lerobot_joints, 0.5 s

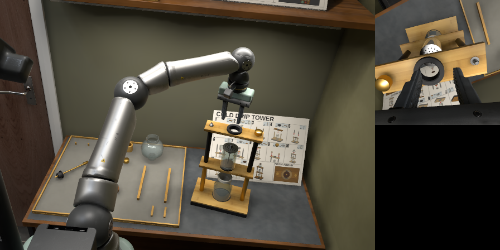R joints 3 56 -86 68 58 99 128, 497 -380 1199, 1 0 -100, 34 94 0, 44. Torso joints 588. Base. Camera -553 -210 1910, 81 -2 -59, 4 -100 8
{"j1.pos": 2.9, "j2.pos": 56.4, "j3.pos": -85.9, "j4.pos": 67.7, "j5.pos": 57.6, "j6.pos": 98.7, "j7.pos": 127.8, "grip.pos": 40, "t1.pos": 588.0, "forward.pos": 0.0, "left.pos": 0.0, "turn_left.pos": 0.0}

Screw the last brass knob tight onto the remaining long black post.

{"j1.pos": -13.5, "j2.pos": 52.0, "j3.pos": -85.8, "j4.pos": 80.8, "j5.pos": 52.1, "j6.pos": 92.3, "j7.pos": 106.1, "grip.pos": 44, "t1.pos": 586.7, "forward.pos": 0.0, "left.pos": 0.1, "turn_left.pos": 0.0}
